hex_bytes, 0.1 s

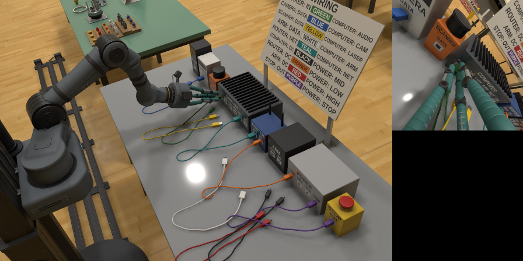R -34 910 1199, 83 42 38, 38 -91 17, 16. Base. Camera 963, -8 67 74, 99 12 0

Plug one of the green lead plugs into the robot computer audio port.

8087FE7F880D7F77FFCC9800800800
